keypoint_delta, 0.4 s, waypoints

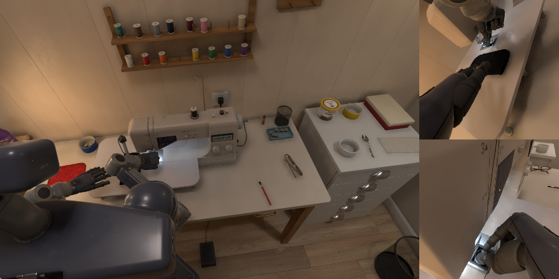R -308 901 642, -14 84 53, 97 3 22, 0, tips 15 40 124, 16 56 126, 7 44 65, -10 42 58, -21 41 53. L -527 907 476, 5 99 15, -61 15 -78, 29, tips 56 -104 74, 27 -144 97, 4 -153 101, -18 -145 98, -40 -123 85. Base. Camera 1749, -3 77 64, 100 4 0

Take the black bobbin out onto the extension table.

R505498491t501508497i502493498m500500500r500500500l501499501 L500500500502499503497501496t500500500i500501501m500500500r500500500l500500500 B500500500
